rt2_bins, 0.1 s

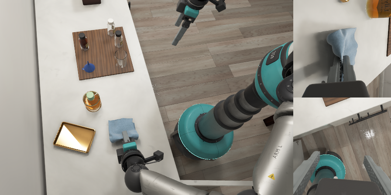R 393 31 214, 13 4 -99, 34 -94 0, 80. L 366 407 38, 47 -48 -74, 52 -53 67, 3. Camera 283 554 765, 12 -40 -91, -86 -50 11

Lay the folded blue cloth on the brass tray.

0 128 128 128 128 128 128 0 130 128 133 127 129 130 254
